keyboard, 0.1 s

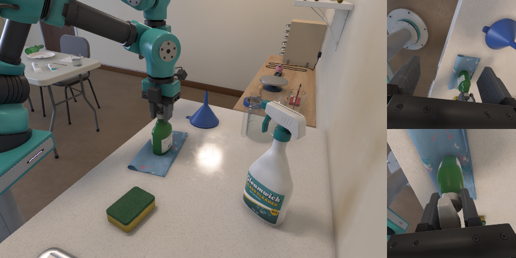R -76 334 647, 0 100 0, 93 0 -37, 30. L -119 229 881, 0 100 0, 97 0 -25, 94. Camera 1373, 3 51 86, 100 -5 0

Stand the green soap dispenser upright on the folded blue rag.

R> z28
